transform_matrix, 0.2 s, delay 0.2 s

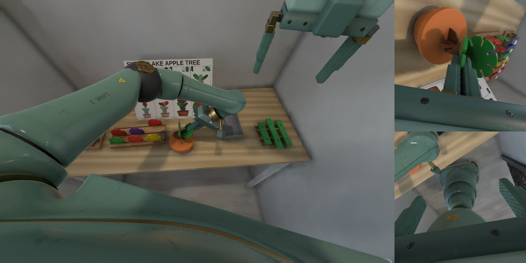R 401 -95 471, 0 0 -100, 0 -100 0, 110. L 429 126 141, -22 67 -71, -22 67 71, 4. Base. Camera 115 17 636, 52 14 -84, 25 -97 0
right matrix: 1.000 0.001 0.003 0.401 0.001 -1.000 0.001 -0.095 0.003 -0.001 -1.000 0.471; gripper: 0.110
left matrix: -0.952 -0.219 -0.216 0.429 -0.307 0.673 0.673 0.126 -0.002 0.707 -0.707 0.141; gripper: 0.004
base: 0.000 0.000 0.000

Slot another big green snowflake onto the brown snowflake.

right matrix: 1.000 0.001 0.003 0.401 0.001 -1.000 0.000 -0.095 0.003 0.000 -1.000 0.471
left matrix: -0.952 -0.219 -0.214 0.427 -0.306 0.672 0.674 0.131 -0.003 0.708 -0.707 0.134; gripper: 0.000
base: 0.000 0.000 -0.001
